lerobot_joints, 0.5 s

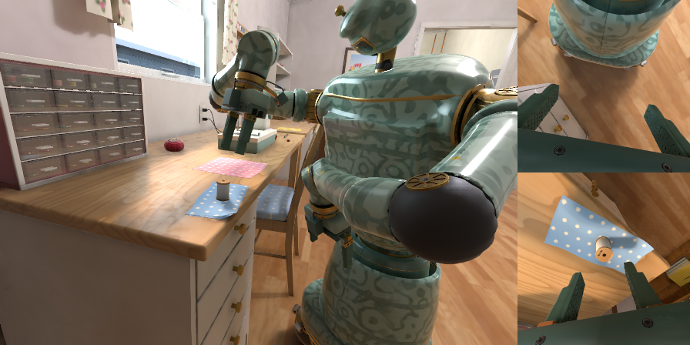R joints 112 29 -68 118 134 -135 128, 525 -91 882, 27 4 -96, -14 99 0, 52. L joints 95 14 -107 124 107 -90 138, 293 20 627, -30 0 -95, 0 100 -1, 110. Torso joints 101. Camera 737 401 983, -48 -83 -28, -87 48 6
{"right_j1.pos": 112.3, "right_j2.pos": 29.0, "right_j3.pos": -68.4, "right_j4.pos": 117.9, "right_j5.pos": 134.2, "right_j6.pos": -134.9, "right_j7.pos": 128.0, "right_grip.pos": 47, "left_j1.pos": 95.4, "left_j2.pos": 14.0, "left_j3.pos": -107.4, "left_j4.pos": 124.3, "left_j5.pos": 106.8, "left_j6.pos": -89.7, "left_j7.pos": 137.8, "left_grip.pos": 100, "t1.pos": 101.2}

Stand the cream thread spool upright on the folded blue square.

{"right_j1.pos": 115.3, "right_j2.pos": 29.5, "right_j3.pos": -69.0, "right_j4.pos": 118.4, "right_j5.pos": 137.7, "right_j6.pos": -134.4, "right_j7.pos": 128.5, "right_grip.pos": 47, "left_j1.pos": 95.4, "left_j2.pos": 14.0, "left_j3.pos": -107.4, "left_j4.pos": 124.3, "left_j5.pos": 106.8, "left_j6.pos": -89.7, "left_j7.pos": 137.8, "left_grip.pos": 100, "t1.pos": 101.1}
